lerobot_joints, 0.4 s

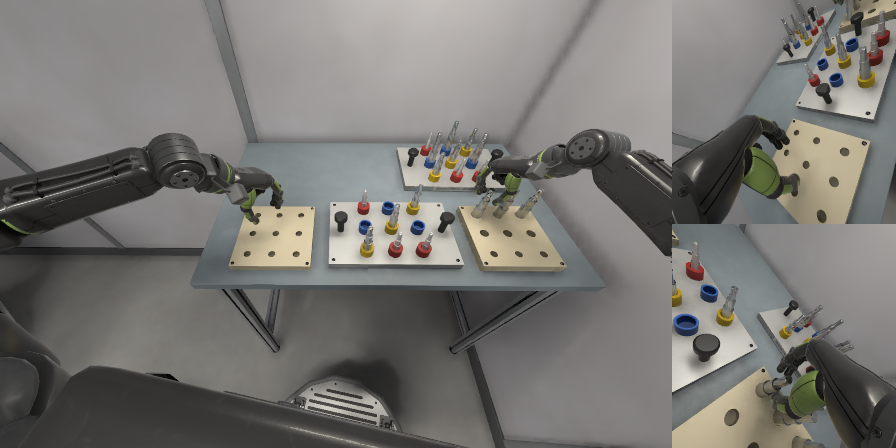R joints 73 47 -69 67 88 -58 -21, 626 -292 102, 0 1 -100, 81 58 0, 30, tips 14 24 124, 23 69 125, 6 69 125, -10 40 66, -22 39 59. L joints 75 72 -77 123 68 -57 30, 448 244 127, 1 -1 -100, -90 43 -1, 46, tips 15 -16 124, 23 -78 126, 7 -77 125, -10 -41 66, -21 -39 59. Torso joints 437. Base. Camera 98 14 550, 62 12 -77, 18 -98 0
{"right_j1.pos": 73.0, "right_j2.pos": 46.9, "right_j3.pos": -68.5, "right_j4.pos": 67.5, "right_j5.pos": 88.4, "right_j6.pos": -58.2, "right_j7.pos": -20.6, "right_grip.pos": 32, "right_thumb_x.pos": 14.5, "right_thumb_y.pos": 23.9, "right_thumb_z.pos": 124.3, "right_index_x.pos": 23.4, "right_index_y.pos": 69.2, "right_index_z.pos": 124.9, "right_middle_x.pos": 6.4, "right_middle_y.pos": 69.5, "right_middle_z.pos": 125.0, "right_ring_x.pos": -9.8, "right_ring_y.pos": 40.5, "right_ring_z.pos": 66.1, "right_little_x.pos": -21.6, "right_little_y.pos": 38.6, "right_little_z.pos": 59.2, "left_j1.pos": 74.9, "left_j2.pos": 72.3, "left_j3.pos": -77.5, "left_j4.pos": 122.7, "left_j5.pos": 67.8, "left_j6.pos": -57.1, "left_j7.pos": 29.6, "left_grip.pos": 48, "left_thumb_x.pos": 15.0, "left_thumb_y.pos": -16.4, "left_thumb_z.pos": 124.3, "left_index_x.pos": 23.4, "left_index_y.pos": -77.5, "left_index_z.pos": 125.5, "left_middle_x.pos": 6.9, "left_middle_y.pos": -77.4, "left_middle_z.pos": 125.4, "left_ring_x.pos": -10.1, "left_ring_y.pos": -40.5, "left_ring_z.pos": 65.9, "left_little_x.pos": -21.0, "left_little_y.pos": -39.1, "left_little_z.pos": 59.2, "t1.pos": 436.6, "forward.pos": 0.0, "left.pos": 0.0, "turn_left.pos": 0.0}

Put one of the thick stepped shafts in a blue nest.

{"right_j1.pos": 71.8, "right_j2.pos": 46.6, "right_j3.pos": -68.5, "right_j4.pos": 67.0, "right_j5.pos": 88.3, "right_j6.pos": -57.2, "right_j7.pos": -21.1, "right_grip.pos": 23, "right_thumb_x.pos": 15.5, "right_thumb_y.pos": 28.9, "right_thumb_z.pos": 124.3, "right_index_x.pos": 23.4, "right_index_y.pos": 66.2, "right_index_z.pos": 124.9, "right_middle_x.pos": 6.4, "right_middle_y.pos": 65.5, "right_middle_z.pos": 125.0, "right_ring_x.pos": -9.9, "right_ring_y.pos": 40.6, "right_ring_z.pos": 65.5, "right_little_x.pos": -21.3, "right_little_y.pos": 38.9, "right_little_z.pos": 58.4, "left_j1.pos": 74.9, "left_j2.pos": 72.3, "left_j3.pos": -77.5, "left_j4.pos": 122.7, "left_j5.pos": 67.8, "left_j6.pos": -57.1, "left_j7.pos": 29.6, "left_grip.pos": 48, "left_thumb_x.pos": 14.7, "left_thumb_y.pos": -15.7, "left_thumb_z.pos": 124.8, "left_index_x.pos": 23.4, "left_index_y.pos": -78.2, "left_index_z.pos": 125.5, "left_middle_x.pos": 6.8, "left_middle_y.pos": -78.1, "left_middle_z.pos": 125.2, "left_ring_x.pos": -10.2, "left_ring_y.pos": -40.6, "left_ring_z.pos": 66.1, "left_little_x.pos": -21.1, "left_little_y.pos": -39.2, "left_little_z.pos": 58.9, "t1.pos": 436.6, "forward.pos": 0.1, "left.pos": 0.0, "turn_left.pos": 0.0}
